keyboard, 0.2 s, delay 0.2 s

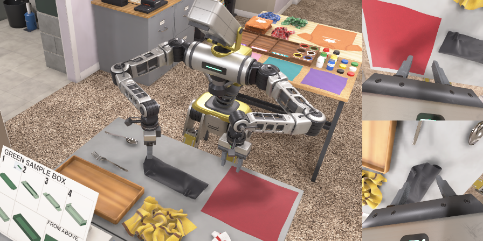R -82 1019 1167, -1 100 0, -11 0 99, 67. L 235 963 1029, -1 100 0, -86 -1 50, 50. Base. Camera 1952, 3 59 80, 100 -5 0

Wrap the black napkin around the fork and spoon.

R> d2 r2 w4 e6 z3 L> d15 r3 w7 z10
